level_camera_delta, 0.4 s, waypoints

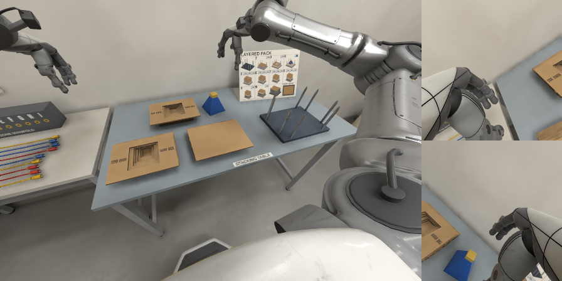R 72 205 631, -10 98 16, -50 -19 84, 87, tips 10 -1 134, 26 103 135, 7 103 135, -11 44 72. L -446 205 422, 0 100 0, 36 0 -93, 37, tips 14 -24 134, 26 -77 135, 7 -78 135, -11 -44 71. Base. Head -21 48. Camera 544, 0 74 67, 100 0 0

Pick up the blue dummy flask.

R473624585500500500501t500500501i500500500m500500500r500500499 L500500500500500500501t500500500i500500500m500500500r500500499
